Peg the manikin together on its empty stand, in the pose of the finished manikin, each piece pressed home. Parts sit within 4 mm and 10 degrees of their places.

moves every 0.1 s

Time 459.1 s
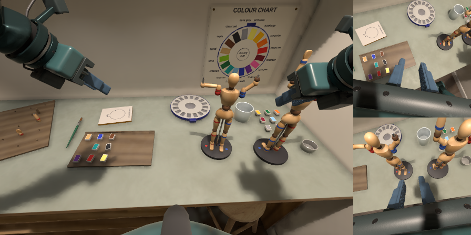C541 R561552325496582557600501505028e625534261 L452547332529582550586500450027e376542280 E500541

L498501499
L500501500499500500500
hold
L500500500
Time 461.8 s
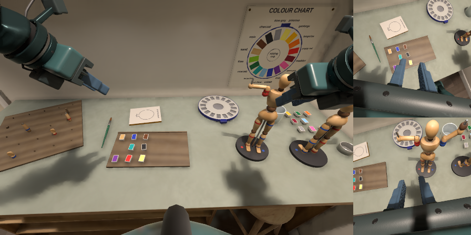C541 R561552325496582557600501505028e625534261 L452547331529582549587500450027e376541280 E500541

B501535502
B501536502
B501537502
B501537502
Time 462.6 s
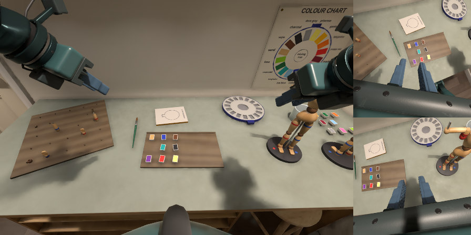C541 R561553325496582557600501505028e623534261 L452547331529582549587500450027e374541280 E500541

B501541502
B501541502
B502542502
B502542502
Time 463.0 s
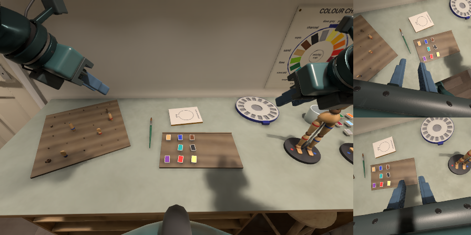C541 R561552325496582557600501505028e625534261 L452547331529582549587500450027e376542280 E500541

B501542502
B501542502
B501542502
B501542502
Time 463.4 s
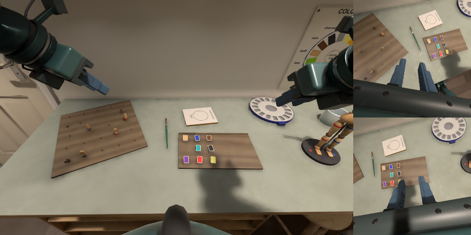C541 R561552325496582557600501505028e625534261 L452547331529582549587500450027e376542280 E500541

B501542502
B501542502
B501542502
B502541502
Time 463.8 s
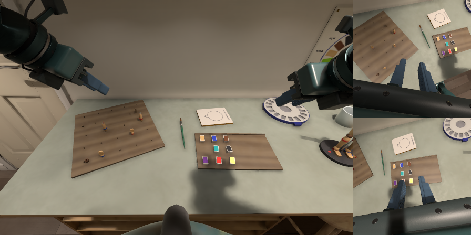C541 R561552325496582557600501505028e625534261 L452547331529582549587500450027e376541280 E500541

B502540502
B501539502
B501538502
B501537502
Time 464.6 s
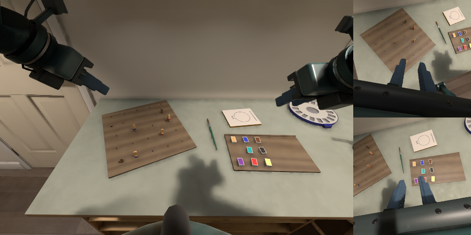C541 R561552325496582557600501505028e625534261 L452547331529582549587500450027e376542280 E500541

B501532501
B501530501
B501529501
B501528502
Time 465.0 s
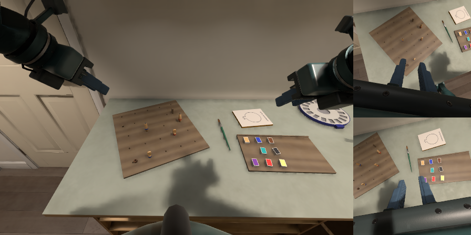C541 R561552325496582557600501505028e625534261 L452547331529582549587500450027e376541280 E500541

B501527502
B500525501
B500523501
B501521501
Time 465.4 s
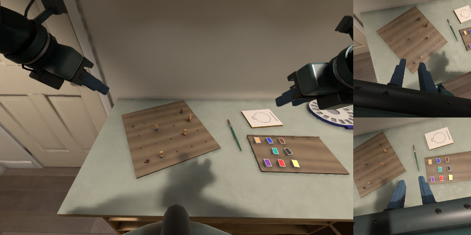C541 R561552325497582557600501505028e625534261 L452547331529582549587500450027e376541280 E500541

B501520501
B501518501
B500516501
B500514501
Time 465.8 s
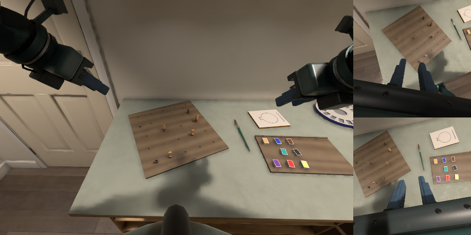C541 R561552325497582557600501505028e625534261 L452547331529582549587500450027e376542280 E500541

B500513500
B501511500
B501509501
B500507501
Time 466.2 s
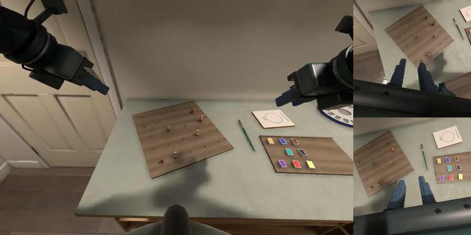C541 R561552325497582557600501505028e625534261 L452547331529582549587500450027e376541280 E500541

B500505500
hold
hold
hold
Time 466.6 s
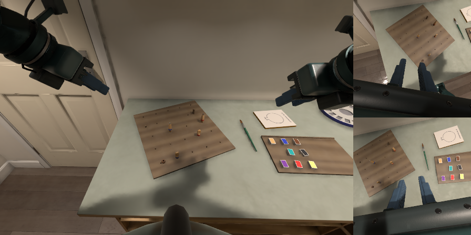C541 R561552325496582557600501505028e625534261 L452547331529582549587500450027e376541280 E500541

hold
hold
hold
hold
R494505504500498500500
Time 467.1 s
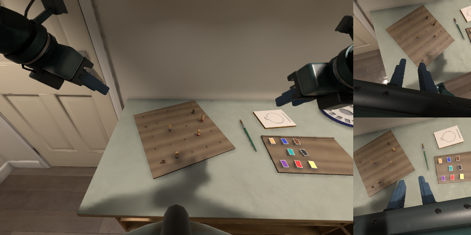C541 R561552325496582557600501505028e625534261 L452547331529582549587500450027e376541280 E500541

R488511508501497500500
R484514511501496500500
R483514512501496501500
R482516512501495501500
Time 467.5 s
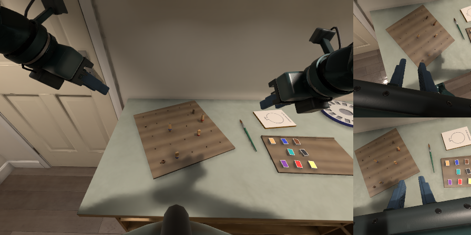C541 R555558329493582557599501510028e623535266 L452547331529582549587500450027e376541280 E500541

R482518513502495501500
R481518514502495501500
R480518515502495500500
R479519514502495500500
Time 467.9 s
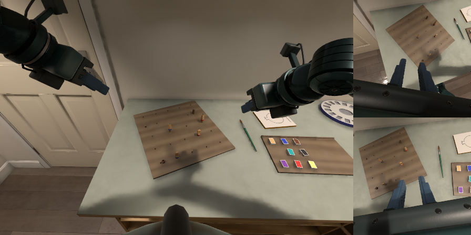C541 R546566336488580559598501518028e620539272 L452547331529582549587500450027e376542280 E500541

R479521514502494501500
R479522515502494501500
R478523517502494501500
R475523517502493501500
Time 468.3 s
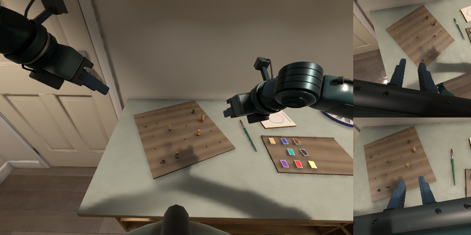C541 R536576342482578559596502527028e615544279 L452547331529582549587500450027e376541280 E500541

R473523517502493501500e483510518
R471523518502493500500e482510519
R470525519502493500504e481512519
R470526519502493501500
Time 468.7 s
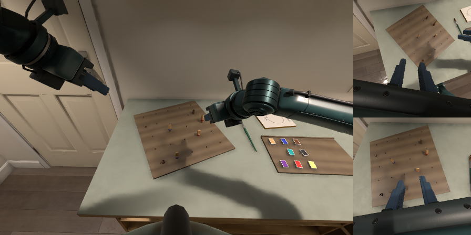C541 R524586350475577559593501537032e608549287 L452547331529582549587500450027e376541280 E500541

R471525519502492501497
R473524519502492501500
R474524519502493501500
R474524518502493501500
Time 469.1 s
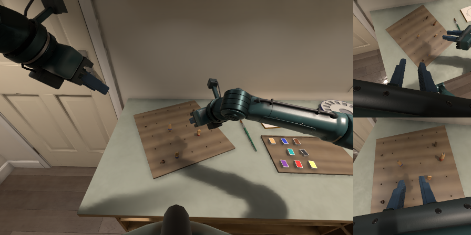C541 R512596358468575558588502547029e599555293 L452547331529582549587500450027e376541280 E500541

R475524518502493501500
R475523517502493501500
R476522516502494501500
R477520515502494501500
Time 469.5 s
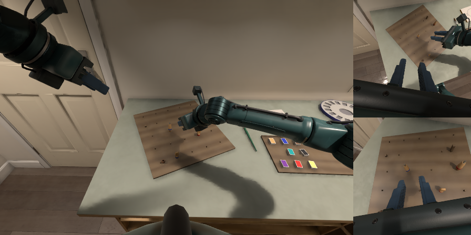C541 R502606366462573557583501555029e590560297 L452547331529582549587500450027e376541280 E500541

R478521514502494501500e479507508
R480521514502496501500
R483520514501497500500
R487520513
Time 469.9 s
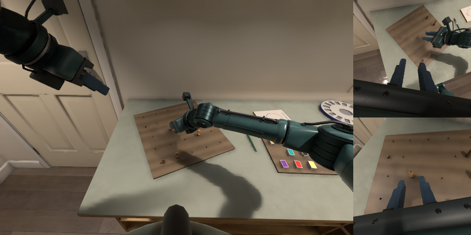C541 R494614371458572556580500560029e581564300 L452547331529582549587500450027e376542280 E500541

R490520512500499500500
R491520512
R490519512
R490518511
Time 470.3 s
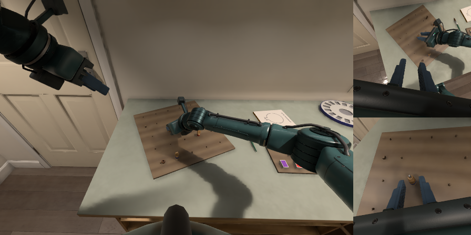C541 R489624377457572555579501561029e573568301 L452547331529582549587500450027e376542280 E500541

R492516510
R496510507
hold
R500500500
hold
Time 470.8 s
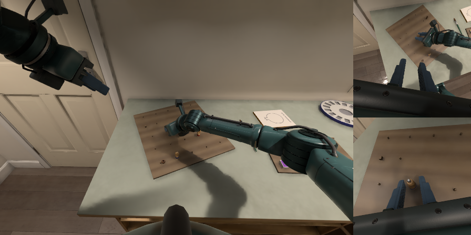C541 R488627379457572555579501561029e568570302 L452547331529582549587500450027e376542280 E500541

hold
R500501500
R499502500
R499503500
R500503500
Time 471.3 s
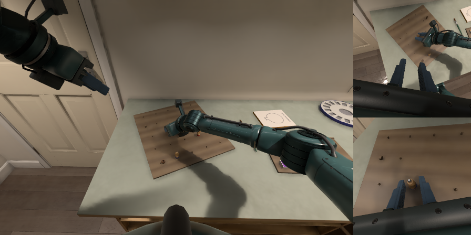C541 R488628379457572555579501561029e568570302 L452547331529582549587500450027e376542280 E500541

hold
R500501500
hold
R500500500500500500471
hold
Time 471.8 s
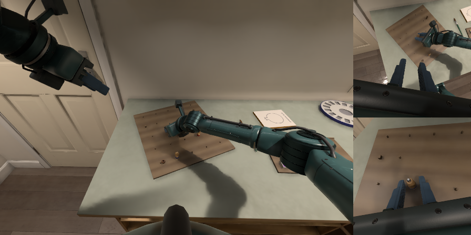C541 R488628379457572555579500561029e568570302 L452547331529582549587500450027e376542280 E500541

hold
hold
hold
hold
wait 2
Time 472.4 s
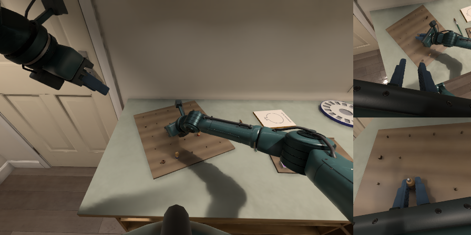C541 R488628379457572555580500561014e568570302 L452547331529582549587500450027e376542280 E500541

R500492501 L503506498499502501500
R500483501 L506512497499503501500
R500478500 L507515496499504501500
R500478499e507488504 L506515496499504501500
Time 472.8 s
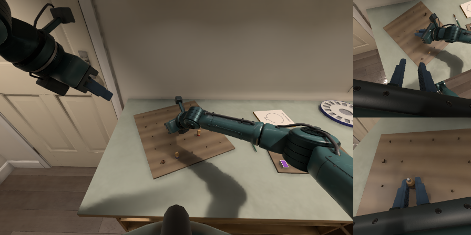C541 R488623379457572555580500561014e569568302 L454551330529583547585500447027e376543280 E500541

R500477499e507486504 L507515496498504501500
R501476499 L508515496498504502500
R502474499500501500500 L509516496498504502500
R504474497 L509518496498505502500
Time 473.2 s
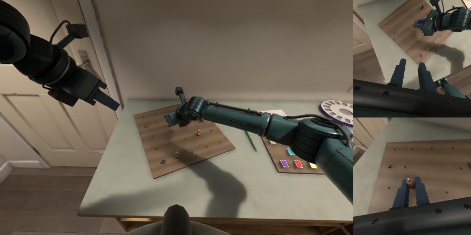C541 R488614379458572555580500561014e572562304 L457556329530585544582501442027e377545281 E500541

R509477494500502500500 L509519495498505501500
R516479491500504500500 L509520495498505501500
R520481487500505500500 L509520494498505502500
R522481485500505500500 L509521494498506502500
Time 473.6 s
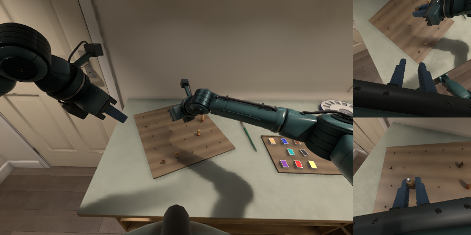C541 R494603375461571558583500556014e580559302 L461566326531587538577501436027e378549282 E500541

R523482485500505500500 L510522493498506502500
R524481486500506500500e523489492 L511524493497506502500
R525479484500506500500 L512525492497506502500
R526478482500506500500 L512526493498506502500
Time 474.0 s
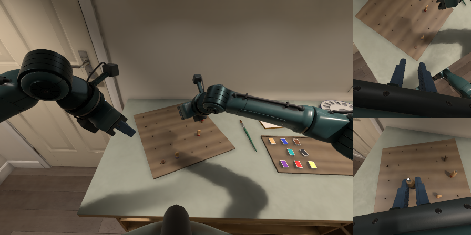C541 R504595368465571561587500549014e590555299 L466576323532589532571500429027e380553283 E500541

R526478482500507500500 L512526496498506502500
R526477482500507500500 L512525500498504502500
R527477482500506500500 L511525504499502501500
R528478481499506500500 L511525508
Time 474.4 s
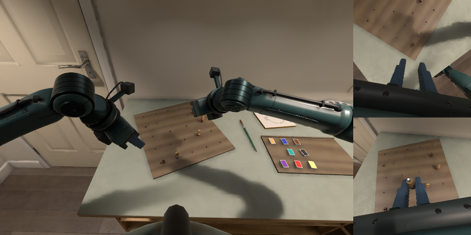C541 R516585360471571564591500541014e600551293 L470587323531591528566500425027e384558285 E500541

R528478481499507500500 L511524510
R528479481500507500500e521486484 L511524511
R527479484500506500500 L511524511e509510505
R525478485499506500500 L511525510
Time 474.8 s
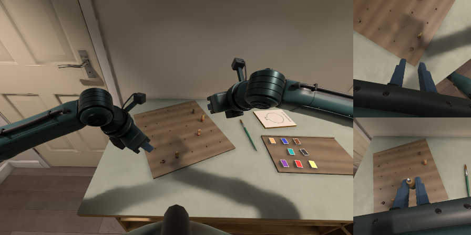C541 R527576352477571567595501532014e609546286 L475597327531591528566500425027e388563287 E500541

R524478486499506500500 L511523510
R524481484500506499500 L511522509
R524481484500506499500 L510522508
R522482484500506500500 L510521507
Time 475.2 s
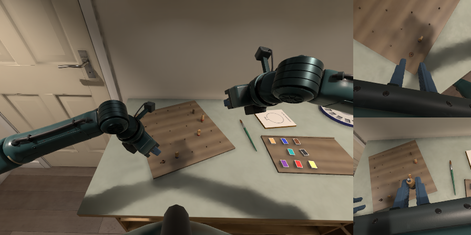C541 R538567346484571568597500523014e615541279 L480606331531591528566500425027e392568288 E500541

R521481485500505500500 L509521506
R520482485500505500500 L509520506
R519484487500505500500 L506519505
R517486489500505500500 L504518504
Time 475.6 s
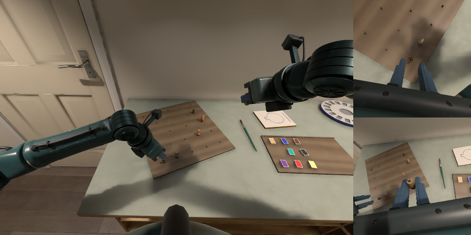C541 R545560340488571569599500517014e620538272 L483614333531591528566500425027e396572289 E500541

R517486490500505500500 L503518505
R516485489500504500500 L503518504
R516486489499504500500 L503517503
R515487490500504500500 L502516504
